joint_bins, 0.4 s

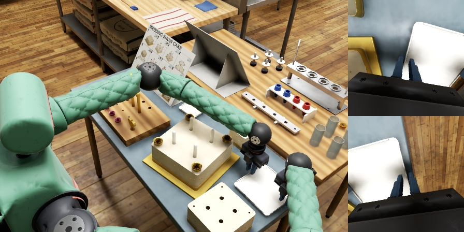R joints 97 54 -107 95 -87 78 -140, 826 -383 42, 0 0 -100, -1 -100 0, 16. L joints 93 5 -102 75 95 -79 69, 829 -198 42, 0 0 -100, -1 -100 0, 16. Torso joints 540. Base. Camera 16 -749 1151, 45 60 -66, 81 -59 1

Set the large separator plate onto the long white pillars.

124 127 128 127 126 125 128 38 125 128 127 127 125 130 128 37 128 128 128 128
